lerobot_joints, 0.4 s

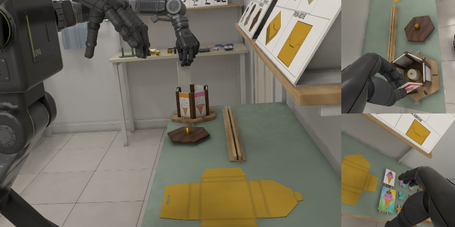R joints 82 77 -46 132 -103 102 -118, 359 -330 1163, 0 0 -100, 97 -26 0, 96, tips 15 -12 123, 21 106 124, 4 106 125, -13 107 122, -28 104 102. L joints 98 73 -102 87 111 -69 -51, 443 421 986, -11 18 -98, -49 84 22, 0, tips 15 -35 125, 21 -48 120, 5 -48 119, -9 -38 59, -21 -38 54. Torso joints 336. Camera 522 -1020 1259, -10 95 -31, 99 7 -9
{"right_j1.pos": 81.6, "right_j2.pos": 77.3, "right_j3.pos": -46.5, "right_j4.pos": 132.1, "right_j5.pos": -103.4, "right_j6.pos": 102.0, "right_j7.pos": -118.0, "right_grip.pos": 100, "right_thumb_x.pos": 15.0, "right_thumb_y.pos": -12.0, "right_thumb_z.pos": 123.1, "right_index_x.pos": 21.1, "right_index_y.pos": 105.7, "right_index_z.pos": 124.2, "right_middle_x.pos": 3.9, "right_middle_y.pos": 106.3, "right_middle_z.pos": 125.3, "right_ring_x.pos": -12.5, "right_ring_y.pos": 106.7, "right_ring_z.pos": 121.6, "right_little_x.pos": -28.2, "right_little_y.pos": 104.4, "right_little_z.pos": 102.2, "left_j1.pos": 97.5, "left_j2.pos": 73.0, "left_j3.pos": -101.7, "left_j4.pos": 86.6, "left_j5.pos": 111.3, "left_j6.pos": -68.6, "left_j7.pos": -50.8, "left_grip.pos": 0, "left_thumb_x.pos": 14.6, "left_thumb_y.pos": -34.7, "left_thumb_z.pos": 125.5, "left_index_x.pos": 21.3, "left_index_y.pos": -47.6, "left_index_z.pos": 120.3, "left_middle_x.pos": 5.4, "left_middle_y.pos": -48.5, "left_middle_z.pos": 118.7, "left_ring_x.pos": -9.5, "left_ring_y.pos": -37.9, "left_ring_z.pos": 59.3, "left_little_x.pos": -21.0, "left_little_y.pos": -37.5, "left_little_z.pos": 54.4, "t1.pos": 335.5}

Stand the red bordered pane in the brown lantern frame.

{"right_j1.pos": 81.6, "right_j2.pos": 77.3, "right_j3.pos": -46.5, "right_j4.pos": 132.1, "right_j5.pos": -103.4, "right_j6.pos": 102.0, "right_j7.pos": -118.0, "right_grip.pos": 100, "right_thumb_x.pos": 14.9, "right_thumb_y.pos": -12.0, "right_thumb_z.pos": 123.1, "right_index_x.pos": 21.1, "right_index_y.pos": 105.6, "right_index_z.pos": 124.3, "right_middle_x.pos": 3.9, "right_middle_y.pos": 106.3, "right_middle_z.pos": 125.3, "right_ring_x.pos": -12.6, "right_ring_y.pos": 106.7, "right_ring_z.pos": 121.6, "right_little_x.pos": -28.2, "right_little_y.pos": 104.3, "right_little_z.pos": 102.2, "left_j1.pos": 96.7, "left_j2.pos": 72.9, "left_j3.pos": -101.8, "left_j4.pos": 86.6, "left_j5.pos": 111.3, "left_j6.pos": -67.7, "left_j7.pos": -51.1, "left_grip.pos": 0, "left_thumb_x.pos": 16.5, "left_thumb_y.pos": -52.0, "left_thumb_z.pos": 119.7, "left_index_x.pos": 20.3, "left_index_y.pos": -41.0, "left_index_z.pos": 116.8, "left_middle_x.pos": 5.2, "left_middle_y.pos": -42.8, "left_middle_z.pos": 115.1, "left_ring_x.pos": -9.7, "left_ring_y.pos": -38.0, "left_ring_z.pos": 59.2, "left_little_x.pos": -20.6, "left_little_y.pos": -37.7, "left_little_z.pos": 55.1, "t1.pos": 335.5}
